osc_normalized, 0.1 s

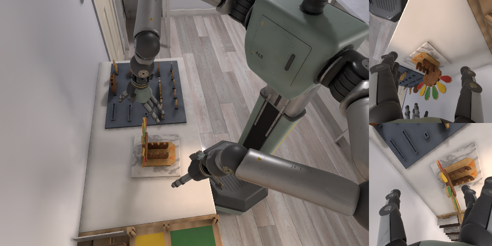R 558 -225 258, 14 -15 -98, -58 79 -21, 126, tips 0 -76 145, 23 103 129, 0 74 146, -23 103 129. L 504 85 184, 10 -41 -90, 97 24 0, 126, tips 0 76 145, 23 -74 147, 0 -74 147, -23 -74 147. Base. Camera 725 344 954, -34 -48 -81, -84 53 4

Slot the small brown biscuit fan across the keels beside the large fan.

[-0.031, -0.086, -0.007, 0.023, -0.048, -0.079, -1.00, 0.000, 0.000, 0.000, 0.000, 0.000, 0.000, 0.000, 0.000, 0.000, 0.000, 0.000, 0.000, 0.000, -0.003, 0.000, 0.000, 0.000, 0.000, -1.00, 0.000, 0.000, 0.000, 0.000, 0.000, 0.000, 0.000, 0.000, 0.000, 0.000, 0.000, 0.000, 0.000, 0.000, 0.000]
